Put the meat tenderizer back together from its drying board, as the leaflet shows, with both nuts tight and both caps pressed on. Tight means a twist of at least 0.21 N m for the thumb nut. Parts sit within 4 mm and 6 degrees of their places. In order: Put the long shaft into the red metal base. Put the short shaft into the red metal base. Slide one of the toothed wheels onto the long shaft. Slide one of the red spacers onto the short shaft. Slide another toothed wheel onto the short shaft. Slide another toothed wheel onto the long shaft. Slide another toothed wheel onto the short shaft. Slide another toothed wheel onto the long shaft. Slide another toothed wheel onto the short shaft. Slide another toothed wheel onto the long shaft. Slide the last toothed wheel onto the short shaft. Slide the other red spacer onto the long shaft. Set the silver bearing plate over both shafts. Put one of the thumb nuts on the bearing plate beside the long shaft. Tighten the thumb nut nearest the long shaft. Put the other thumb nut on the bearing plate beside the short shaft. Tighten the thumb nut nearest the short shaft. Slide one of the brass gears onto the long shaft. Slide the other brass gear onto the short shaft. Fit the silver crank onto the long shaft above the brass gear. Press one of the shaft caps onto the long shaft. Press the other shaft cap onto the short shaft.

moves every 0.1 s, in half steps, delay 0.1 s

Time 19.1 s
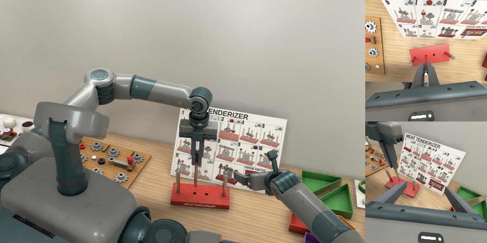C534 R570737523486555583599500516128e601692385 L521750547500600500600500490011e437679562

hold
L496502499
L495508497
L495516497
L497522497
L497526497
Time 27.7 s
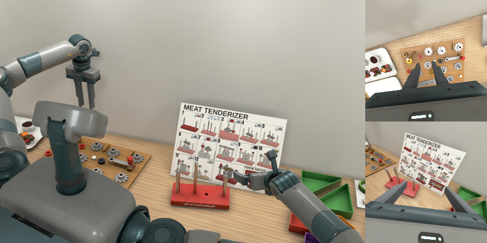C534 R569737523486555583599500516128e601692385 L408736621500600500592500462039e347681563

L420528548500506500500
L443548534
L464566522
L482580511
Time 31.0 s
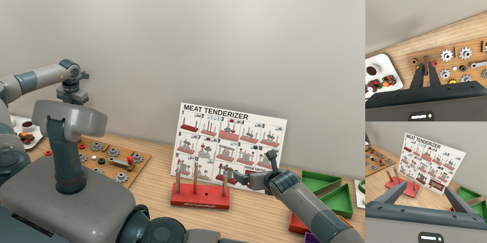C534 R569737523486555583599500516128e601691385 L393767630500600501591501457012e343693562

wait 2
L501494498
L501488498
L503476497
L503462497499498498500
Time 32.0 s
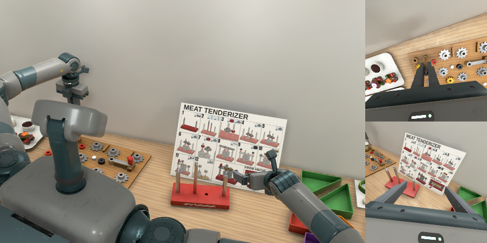C534 R569737523486555583599500516128e601691385 L394759630500600500591500458011e343691562

L501382496
L501372496
L509372494
L516380490e528446505
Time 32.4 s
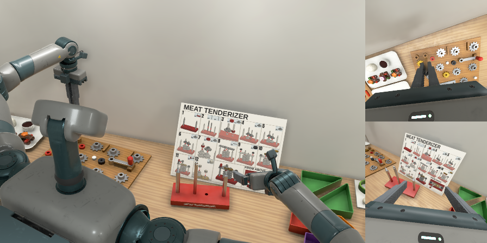C534 R569737523486555583599500516128e601691385 L394741630500600501591500458011e344685562

L534400479
L553420465
L575444449
L594466440500498500500
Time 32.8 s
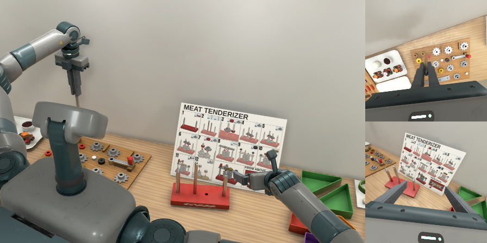C534 R569737523486555583599500516128e601692385 L400726627500600501591500458011e347677562

L604480431
L608486425
L608486424
L607486422e547484514
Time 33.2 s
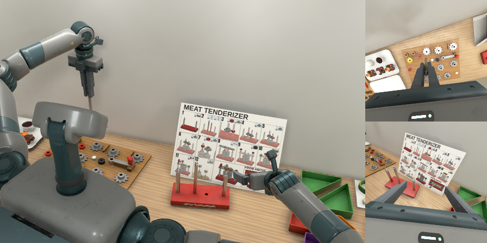C534 R569737523486555583599500516128e601692385 L416723617500600501591501459011e352675564

L608486425499498498500
L609488429
L611488429
L613486428498498501500
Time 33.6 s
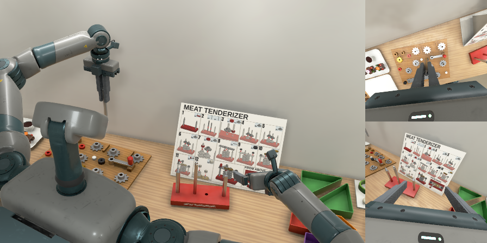C534 R570737523486555583599500516128e601692385 L433721606500600501592500460011e359673566

L615486426e583478515
L614486424
L612488424499498498500
L613486426
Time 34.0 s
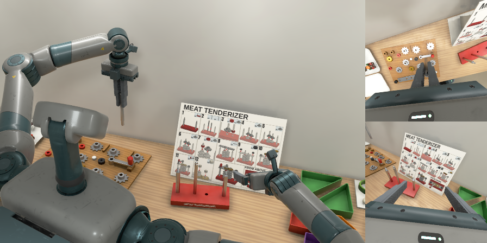C534 R570737523486555583599500516128e601692385 L451719595499600500592501461011e371670568

L614486430499498498500
L612486433e604478501
L611486435500498500500
L610488433
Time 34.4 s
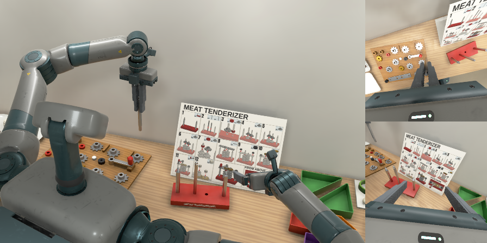C534 R570737523486555583599500516128e601692385 L469718584500600500592500462011e386667570

L610490433
L612490431499498498500
L611492429
L611492427499498498500e610484477
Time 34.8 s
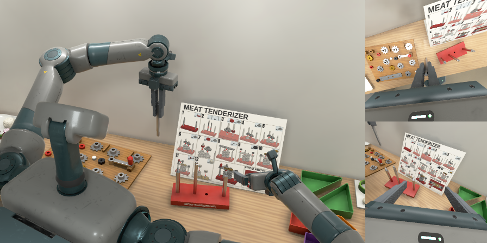C534 R570737523486555583599500516128e601692385 L487716574500600500593500462011e402664568

L609492427
L609492427502498499500
L611490429
L614490430501498498500
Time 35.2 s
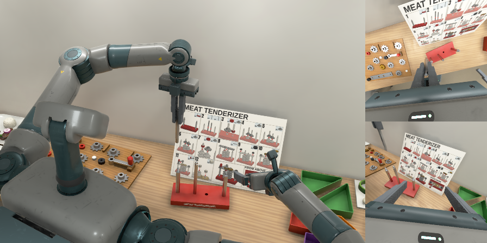C534 R570737523486555583599500516128e601691385 L505715563499600500593501463011e419661564

L615488434499498498500
L609490436499498498500
L596502441
L575520449
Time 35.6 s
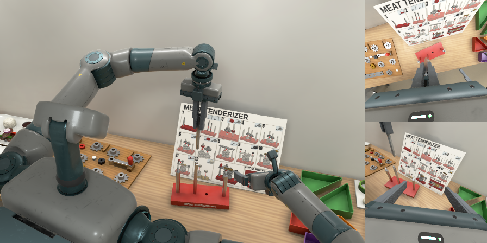C534 R570737523486555583599500516128e601691385 L523714552499600500593500464011e438660557

L550548464
L529570478
L514590490
L503598497e507552512
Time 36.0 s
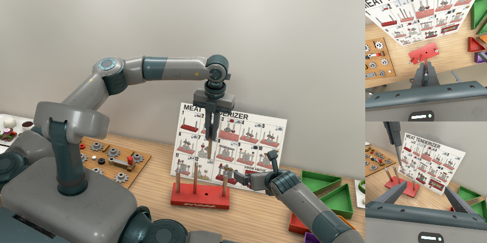C534 R570737523486555583599500516128e601691385 L532722547500600500594500465011e448663552

L498606499
L493606498
L491608498
L491606498
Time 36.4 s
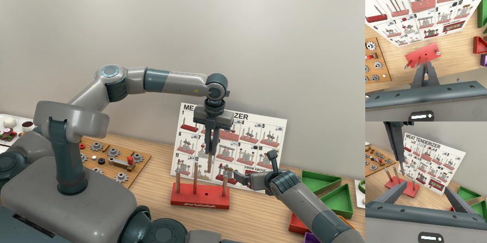C534 R570737523486555583599500516128e601691385 L532738547500600500594500465011e448671555

L494600500
L496590499
L496568499
L498546499
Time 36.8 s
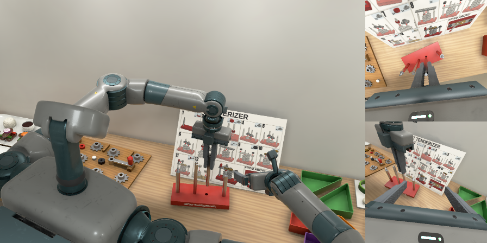C534 R570737523486555583599500516128e601691385 L532754547500600500594500465011e448681557

L498524499
L498510499
hold
hold
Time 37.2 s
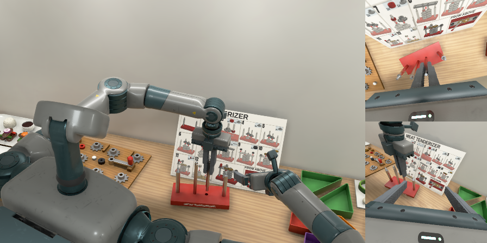C534 R570737523486555583599500516128e601691385 L532759547500600500594500465011e448684557

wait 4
L494496500
hold
hold
hold
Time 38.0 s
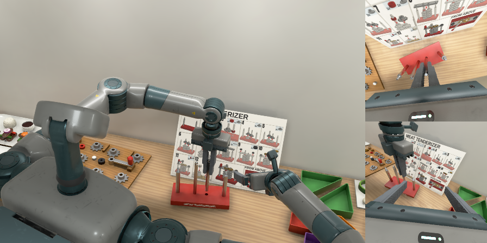C534 R570737523486555583599500516128e601691385 L532759547500600500594500465011e448684558

hold
L498498499
L497500497
L497504497
L497508495
L497508495
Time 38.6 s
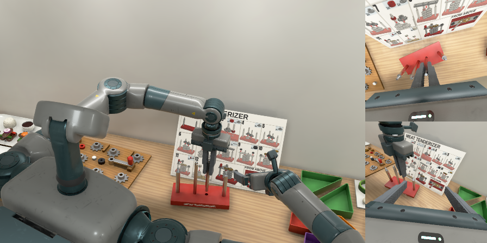C534 R570737523486555583599500516128e601691385 L532760547500600500594500465011e448685558

L497508495
L497506497
L497504497
L498502499
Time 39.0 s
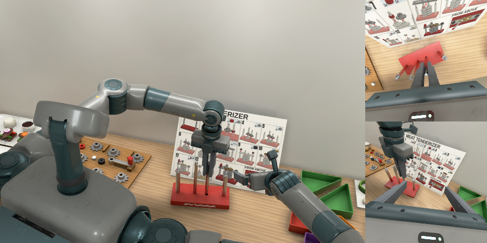C534 R570737523486555583599500516128e601691385 L532761546500600500594500465011e448686558

hold
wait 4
L498500499
L496502499
L496506499
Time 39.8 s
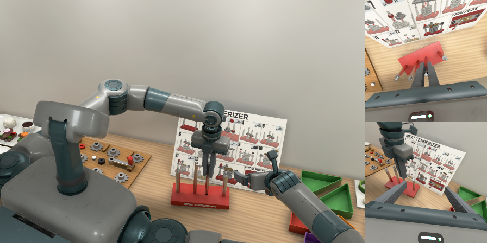C534 R570737523486555583599500516128e601691385 L532762546500600500594500465011e448686558

L496508499
L498512499
L500514500
L499516498
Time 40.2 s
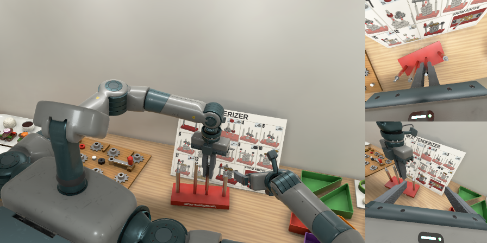C534 R570737523486555583599500516128e601691385 L532763546500600500594500465011e448687558

L499518498
L499516498
L499514498
L498508499
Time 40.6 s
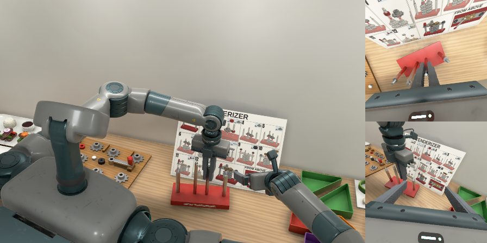C534 R570737523486555583599500516128e601691385 L532767546500600500594500465011e448689557

L498504499
hold
hold
L498498499
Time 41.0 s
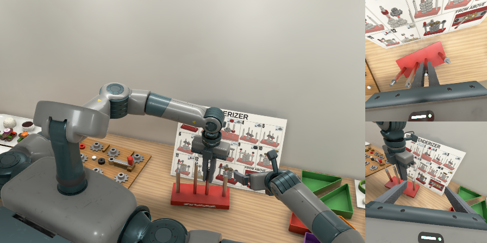C534 R570737523486555583599500516128e601691385 L532768546500600500594500465011e449690557

hold
hold
L498500499
L498504499
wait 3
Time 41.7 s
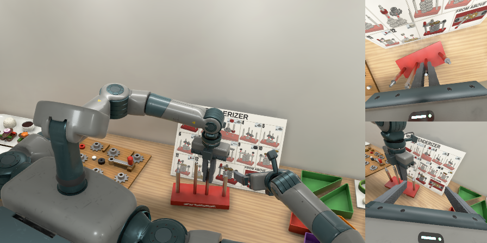C534 R570737523486555583599500516128e601691385 L532769546500600500594500465011e449690557

L498500499499498498518
hold
hold
L498498501500500500500
hold
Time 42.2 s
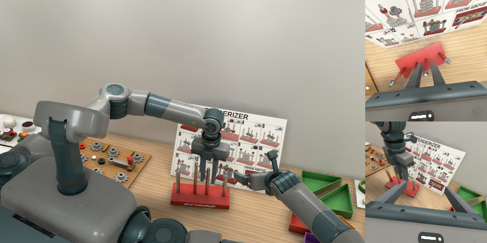C534 R570737523486555583599500516128e601691385 L532769546500600500594500465029e448690558

hold
hold
hold
Re501510502 L496488499
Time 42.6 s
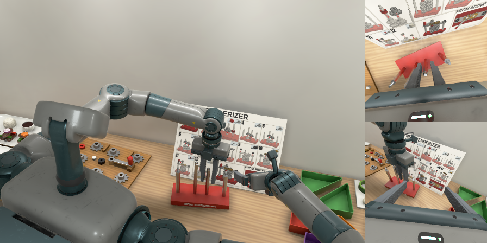C534 R570737523486555583599500516128e601691385 L532769546500600500594500465029e449690557

L495472497
L493446498
L491418498
L491398498
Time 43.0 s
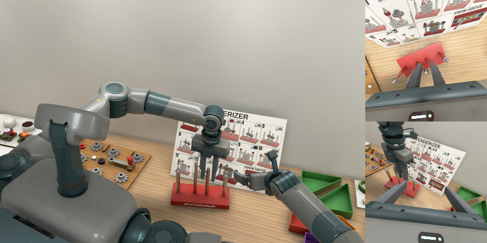C534 R570737523486555583599500516128e601692385 L532764546500600500594500465029e448689557

L491384498
L489380497
L481386497498498501500
L456406499496496501500
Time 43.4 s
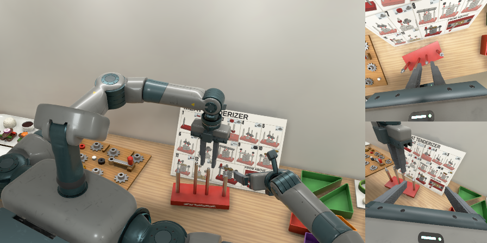C534 R570737523486555583599500516128e601692385 L531747546500600500594500465029e447680557

L432432502494492502500
L404460505490490503500
L384482508488486503500
L370496508486486504500e390502546
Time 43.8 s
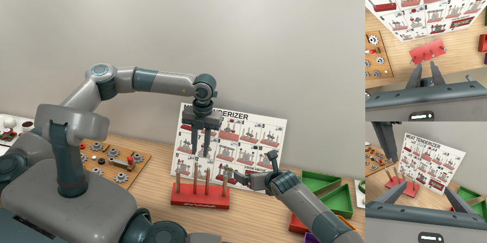C534 R570737523486555583599500516128e601692385 L521737546500600497595499469029e439673560

L366504509487486506500
L366512509487486506500
L368522510488486503500
L372536507488488503500
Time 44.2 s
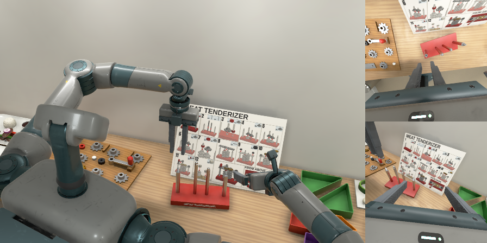C534 R570737523486555583599500516128e601693385 L501737548498600491597499476029e421674567

L373544507488488503500
L375550504486488504500
L373552507486488504500e379540514
L373554505486490502500
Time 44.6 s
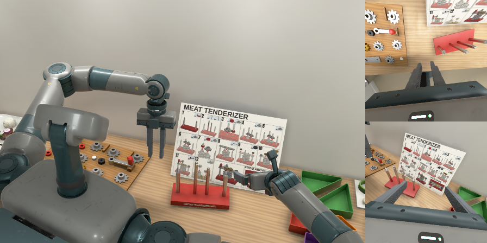C534 R570737523486555583599500516128e601693385 L481744549498599485599499483029e401679572

L373554505488490501500
L372554503488490501500
L372552503488488503500
L374552503488488503500e377538481
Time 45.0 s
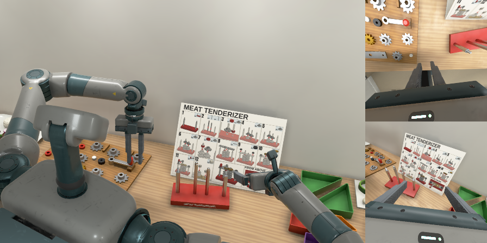C534 R570737523486555583599500516128e601693385 L462753550499598478599498489029e381686572

Re502496506 L376550502488488503500
L376550502488488501500
L378550502488490501500
L385552502488490503500
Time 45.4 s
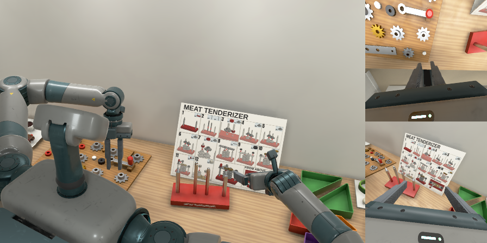C534 R570737523486555583599500516128e601693385 L443761551500596472600499495029e361691569

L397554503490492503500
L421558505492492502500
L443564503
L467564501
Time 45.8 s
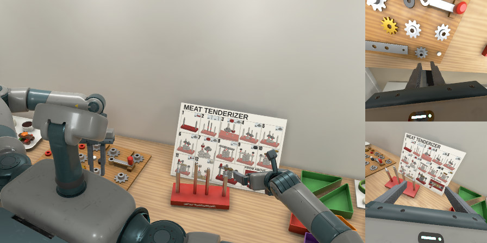C534 R569737523486555583599500516128e601692385 L428770551501594467600499500029e345696563

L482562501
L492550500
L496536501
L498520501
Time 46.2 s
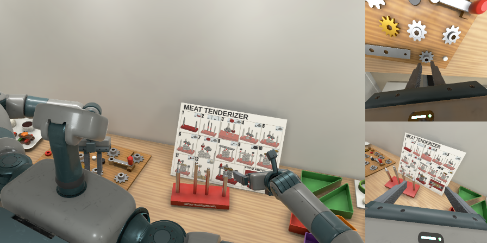C534 R570737523486555583599500516128e601692385 L425779552501594466600500501029e342701561

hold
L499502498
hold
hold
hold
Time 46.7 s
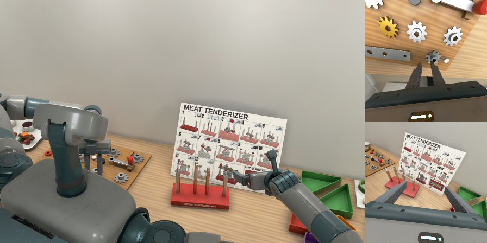C534 R570737523486555583599500516128e601692385 L425781552500594466600500501029e342702561

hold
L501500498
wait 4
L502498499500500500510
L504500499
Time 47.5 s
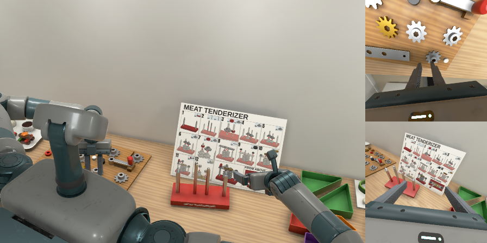C534 R570737523486555583599500516128e601692385 L425781552500594466600500501029e342702561

L510500499500502500500
L516500500500504500500
L523500502500506500500
L527500501500508500500
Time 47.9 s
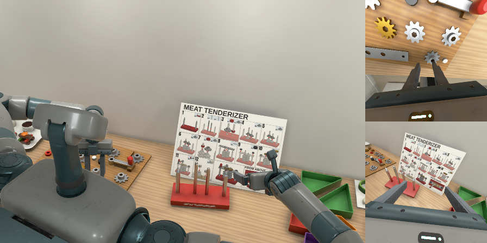C534 R570737523486555583599500516128e601692385 L426782552500594466600500500039e344702562

L529500500
L527498501500506500500
L519498501
L513498501500504500500
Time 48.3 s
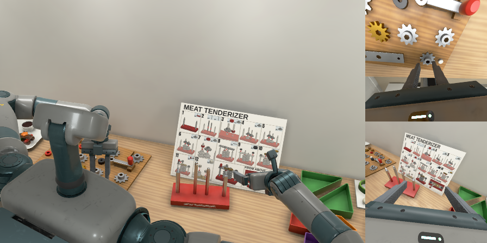C534 R570737523486555583599500516128e601692385 L431782552499594466600500497039e349703564

hold
hold
hold
hold
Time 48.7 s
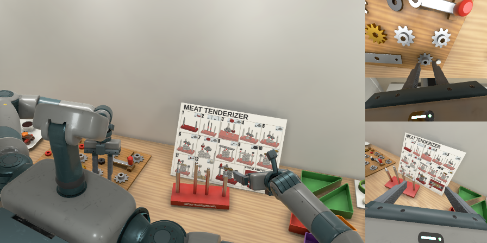C534 R570737523486555583599500516128e601692385 L433782553498594466600500495039e351703565

L498500499
L498502499
L498506499
L498512499e504500501
Re501500504 L499516498
L499520496
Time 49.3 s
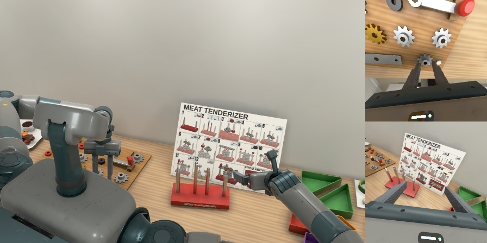C534 R570737523486555583599500516128e601692385 L432783553498594466600500495039e351703565

L497520497e502508501
L498516499
L498512499
L498508499
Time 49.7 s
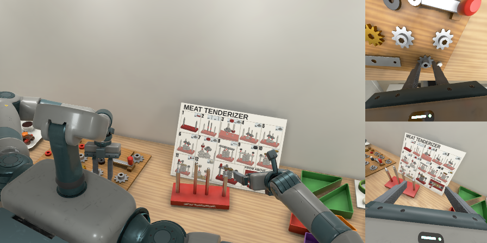C534 R570737523486555583599500516128e601693385 L432786552498594466600500495039e351704565

L498506499
hold
hold
hold
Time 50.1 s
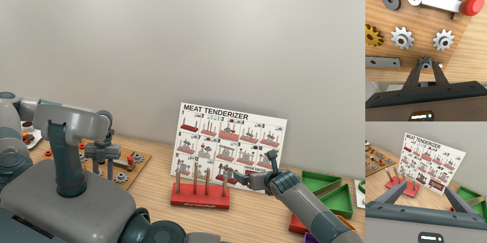C534 R570737523486555583599500516128e601693385 L432787552498594466600500495039e352705565

hold
L499498498499500498460
hold
hold
hold
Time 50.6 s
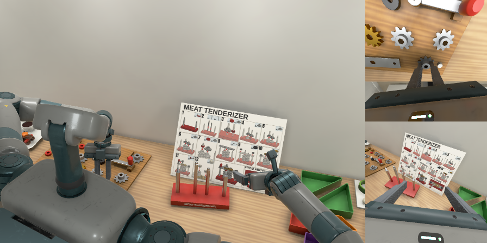C534 R570737523486555583599500516128e601693385 L432787552499594466600500495025e351705565

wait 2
L498496499
L497492497
L497486497
L497478497
L499468498
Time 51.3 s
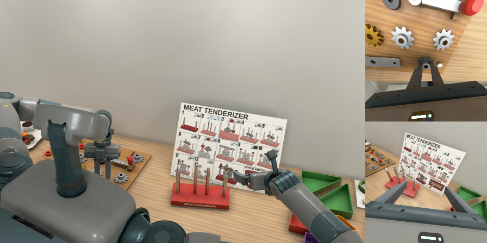C534 R570737523486555583599500516128e601693385 L432787552499594466600499495025e351705565

L500456500
L504442499
L508430500
L520420499500502500500
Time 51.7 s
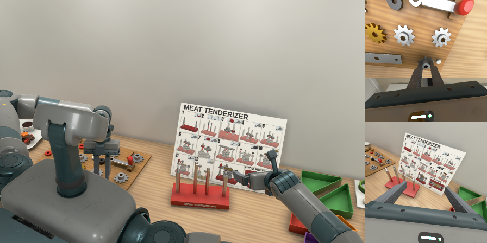C534 R570737523486555583599500516128e601693385 L432781552499594466600499495025e350702565

L532416498e533460514
L548416493
L560418490500502500500
L574420489
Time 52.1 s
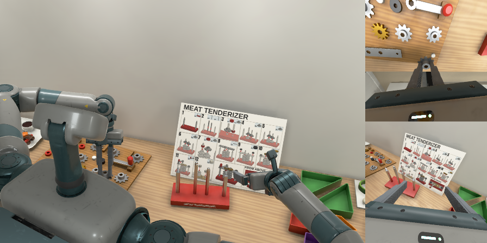C534 R569737523486555583599500516128e601692385 L437768552499594466600499494025e354697567

L586416489500504500500
L595414491e602454525
Re501504504 L599412490
L596410489500502500500
